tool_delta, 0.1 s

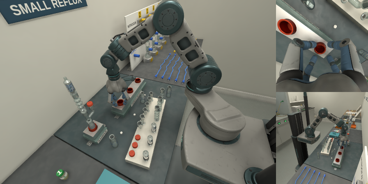R -147 508 516, 0 100 -1, -55 -1 -83, 54, tips 0 -37 157, 36 0 157, 0 37 158, -36 0 157. Base. Camera 604, -5 66 75, 100 7 0

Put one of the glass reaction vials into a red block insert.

R523539490500500504499t500499500i500500500m500500500r500500500 B500500500
